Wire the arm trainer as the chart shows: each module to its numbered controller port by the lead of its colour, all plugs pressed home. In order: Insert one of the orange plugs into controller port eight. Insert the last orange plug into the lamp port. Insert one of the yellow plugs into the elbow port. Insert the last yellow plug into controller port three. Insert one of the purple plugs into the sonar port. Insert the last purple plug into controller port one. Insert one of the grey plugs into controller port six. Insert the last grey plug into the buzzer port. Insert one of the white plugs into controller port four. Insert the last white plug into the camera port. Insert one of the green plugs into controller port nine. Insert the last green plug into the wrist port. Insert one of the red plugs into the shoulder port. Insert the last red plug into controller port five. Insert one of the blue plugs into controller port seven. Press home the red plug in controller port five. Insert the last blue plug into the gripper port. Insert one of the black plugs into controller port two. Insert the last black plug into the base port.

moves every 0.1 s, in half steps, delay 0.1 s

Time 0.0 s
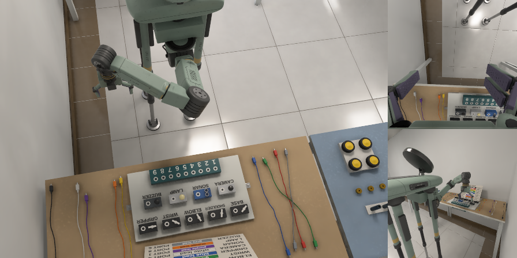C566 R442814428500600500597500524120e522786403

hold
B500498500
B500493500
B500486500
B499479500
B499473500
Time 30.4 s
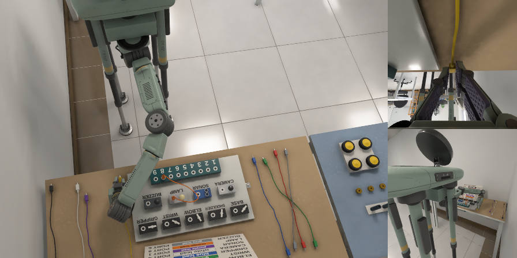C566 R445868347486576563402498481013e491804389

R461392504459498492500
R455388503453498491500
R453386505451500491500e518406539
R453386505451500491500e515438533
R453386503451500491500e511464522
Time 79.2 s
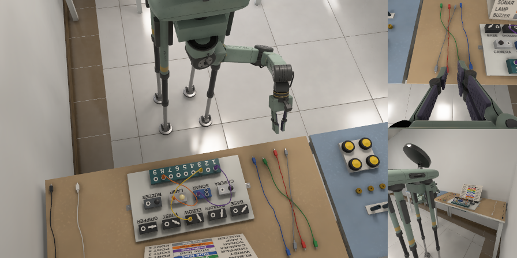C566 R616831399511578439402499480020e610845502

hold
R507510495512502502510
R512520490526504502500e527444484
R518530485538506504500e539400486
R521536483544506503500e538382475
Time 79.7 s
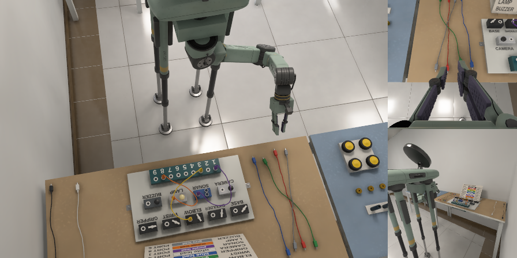C566 R617833398510584446402500482024e613840500

R523540481548506503500e533378456
R525542480552506504500e527372439
R527540482552506504500e518382422
R527538480552508504500e506394404
R527538480552508504500e496406390
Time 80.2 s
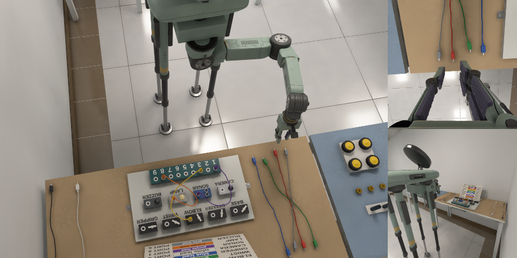C566 R624844393504599488401503488030e621808487

R527544480554506504500e486432379
R527538480552506504500e475446367
R527538480552508504500e466466361
R525536480550508501500e458488364
R523534481546508501500e451504367
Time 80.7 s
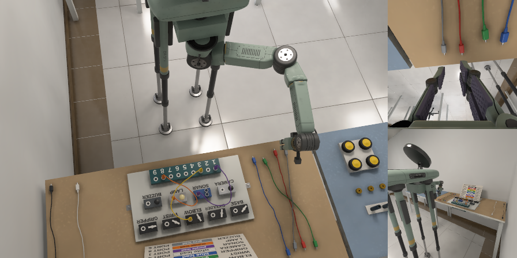C566 R631854387500593536400501496030e616790454

R518528485538506502500e452516390
R514520488528504500500e458522417
R509514493518504501500e470516447
R503510496e485506476
hold
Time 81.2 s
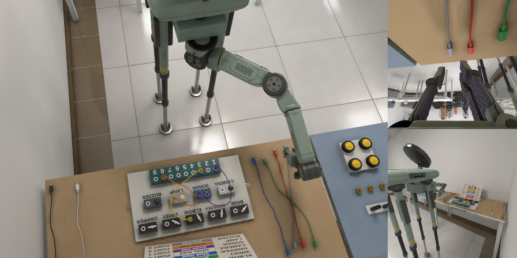C566 R636860383500577563400500501030e605794427

hold
hold
hold
hold
R506520501504494501500
R510540501508490503500
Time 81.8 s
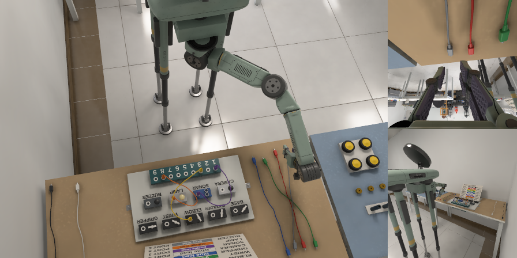C566 R636861383501577564400500502030e604794427

R508552501510490503500
R506550501506494503500
R504540501
R502528500
R498514498
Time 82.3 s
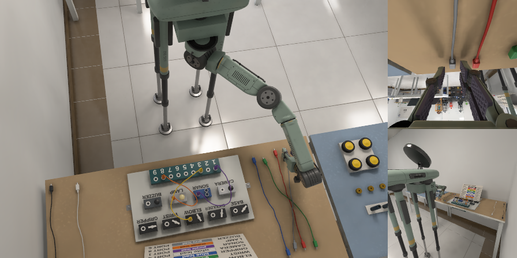C566 R638872384494573568400497495030e601806421

hold
R500504500500500500500
R500504500500500500470
hold
hold
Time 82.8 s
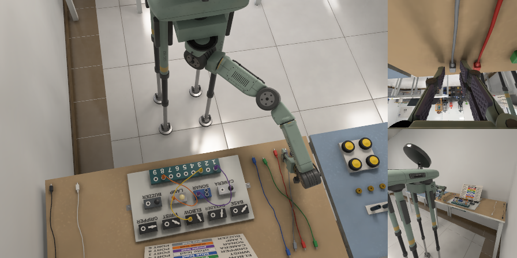C566 R638874384494573568400497495030e601807420

hold
hold
R504502501
hold
hold
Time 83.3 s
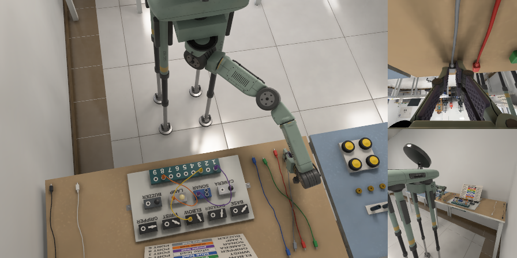C566 R637874384494573568400497495014e601807420

hold
hold
R500480500494504499500
R498458500486508500500
R496438499476516500500
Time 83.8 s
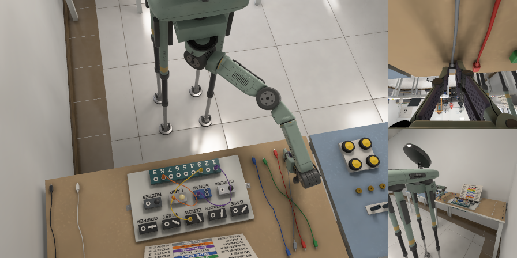C566 R638873384495574567400497496013e602805421

R492434501467522501500
R490432500459528502500
R488436500455530503500
R486438500451532503500e524434621
R484438500449534502500e531476632
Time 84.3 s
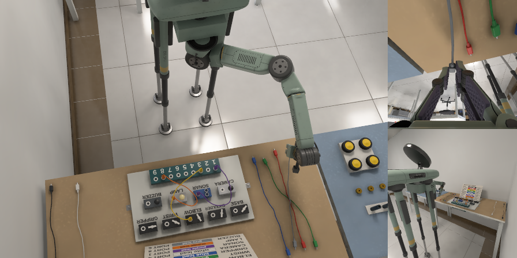C566 R635856384507591541402500519013e611782445

R486436500449536502500e529504630
R490436499451534503500e518508622
R488436498451534503500
R486436498451534503500
R486436498449536504500
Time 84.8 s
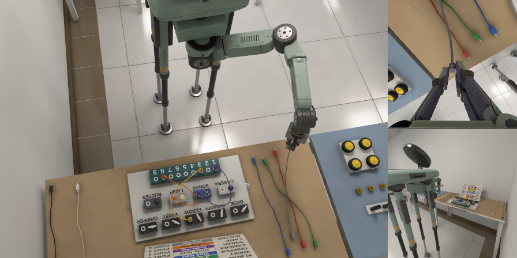C566 R631839383512599493412514546013e616778478

R486436498451536505500
R488434498449536502500
R489434494449534502500
R489434490449534502500
R488436484451534503500
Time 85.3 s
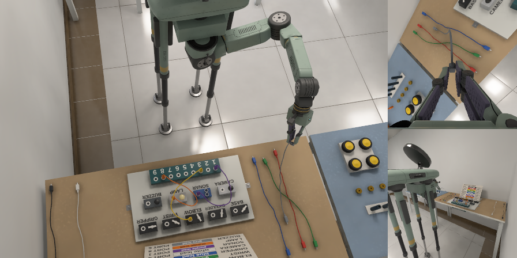C566 R628821383501585447430538560013e616791502

R491438480451534503500
R493442479453532501500
R495452481459528502500
R497462481467522501500
R502472474482512501500
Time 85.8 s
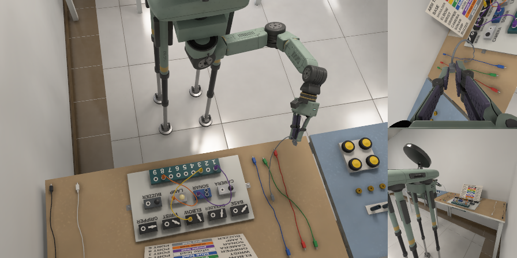C566 R625805378480557420447562557013e617812505

R505480468494504501500
R503490478
hold
R502500500
R500500500
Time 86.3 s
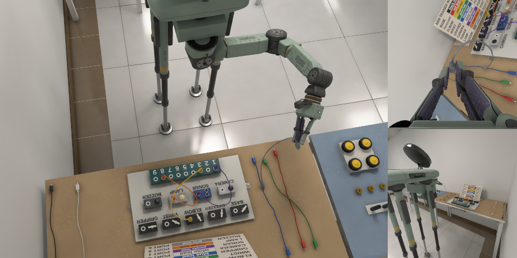C566 R626801373475550417449566555013e618814500

hold
hold
hold
R500502498
hold
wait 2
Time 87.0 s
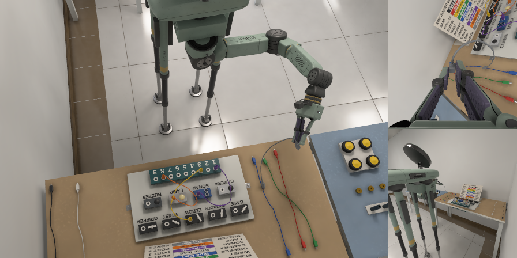C566 R626801373475550417449566555013e618814500

R504488476
R509476451
R511468439
R512462445
R509450457
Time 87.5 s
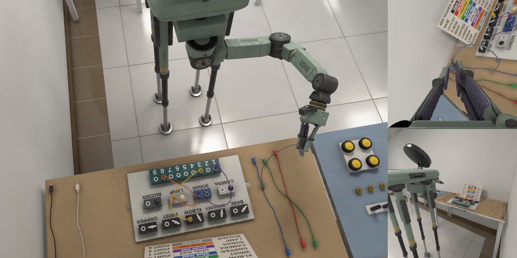C566 R627796363475550417449566556013e620810491

R500438470
R480426483
R460420494
R433420502
R412424505
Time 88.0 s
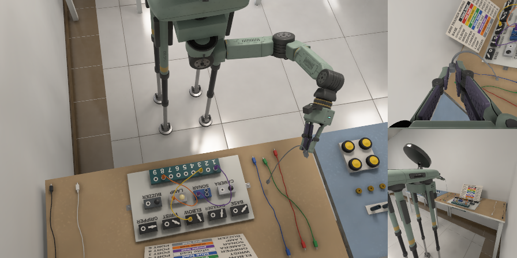C566 R622778358475550417449566555013e620798482

R398426505e487438508
R388426503
R384430503
R381438500
R377450498
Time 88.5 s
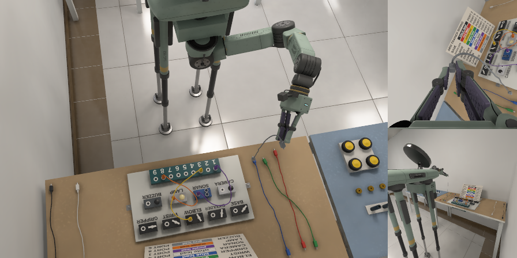C566 R594758359476550417449566555013e616781483

R370462493
R370474489e488468458
R369482486e496488433
R365488486e495498410
R367490486e488502393
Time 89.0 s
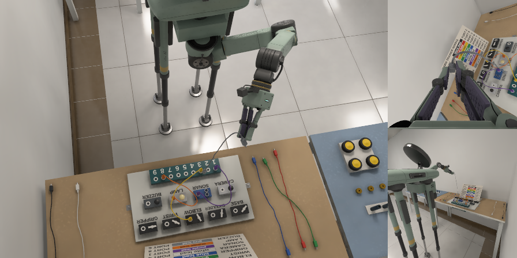C566 R559750356476550417449566555013e612770475

R365490484e476496387
R367494480e464496377
R368498476e451504365
R369504472e438510361
R367510468e423508367
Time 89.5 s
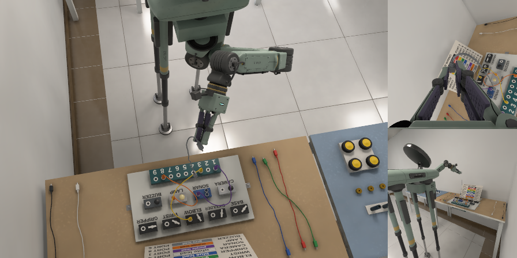C566 R523749351475550417449566555013e604769443

R372514465e415506382
R366516464e402510386
R368518462e395508401
R370520462e388516410
R372522463e390512427
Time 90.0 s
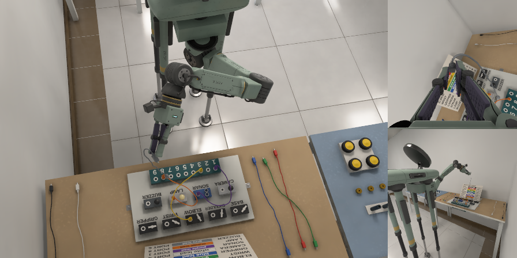C566 R488753341476550417449566555013e580771412

R379530460e403504449
R383540458e411500462
R391552455e418510467
R402560453
R406566450
